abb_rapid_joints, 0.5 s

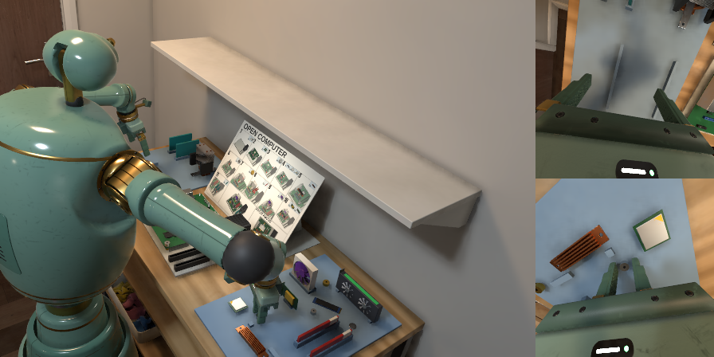R joints 37 97 -69 124 87 -62 -98, 281 -450 25, 0 0 -100, 50 87 0, 26. L joints 50 64 -45 118 96 -104 67, 468 320 123, 25 -4 -97, -17 -98 0, 110. Torso joints 299. Base. Camera -404 -942 964, 68 51 -53, 66 -75 11
T_ROB_R: MoveAbsJ [37.2,97.0,-68.9,123.6,87.0,-62.4,-98.5], vmax, fine, tool0;
T_ROB_R: g_MoveTo 26.0;
T_ROB_L: MoveAbsJ [49.7,63.6,-45.2,118.1,96.2,-104.0,67.3], vmax, fine, tool0;
T_ROB_L: g_MoveTo 109.7;
Set_torso [299.1];
Set_base [0.0,0.0,0.0];

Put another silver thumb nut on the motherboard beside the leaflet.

T_ROB_R: MoveAbsJ [38.0,99.2,-67.3,125.8,89.9,-64.3,-98.7], vmax, fine, tool0;
T_ROB_R: g_MoveTo 0.0;
T_ROB_L: MoveAbsJ [49.7,63.7,-45.2,118.2,96.2,-103.8,67.3], vmax, fine, tool0;
